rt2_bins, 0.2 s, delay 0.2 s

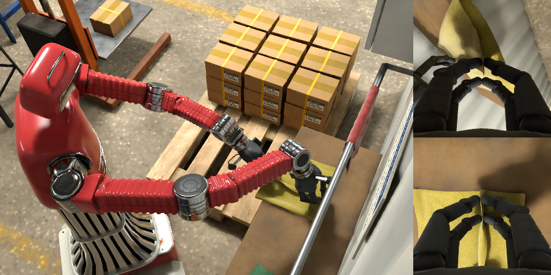R 773 -381 30, 33 -20 -92, -68 -73 -8, 1, tips 18 -10 146, 18 7 145, -18 9 146, -18 -8 145. L 671 -250 27, 53 -53 -66, 3 79 -61, 0, tips 19 8 145, 18 -8 145, -18 -7 145, -18 6 144. Camera 327 -979 1352, 11 58 -81, 96 -28 -8

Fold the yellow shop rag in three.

0 133 133 129 151 117 134 161 128 129 128 128 127 128 128 126 128 128 130 128 126 135 128 128 128 128 162 128 127 128 128 130 128 128 128 128 128 128 128
